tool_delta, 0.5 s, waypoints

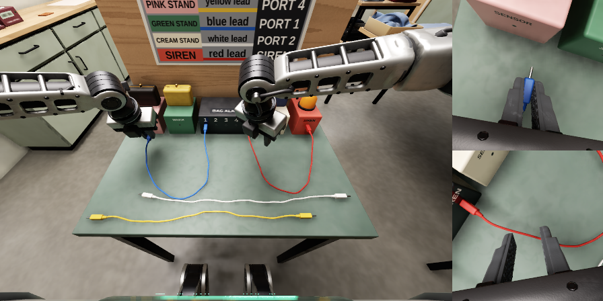R 100 338 326, 23 94 25, 73 0 -68, 31. L -250 379 380, -3 94 34, 100 0 7, 11. Base. Head 0 50. Camera 446, 0 77 64, 100 0 0

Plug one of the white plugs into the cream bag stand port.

R518585511487500532499 L499523504499500502489 B500500500
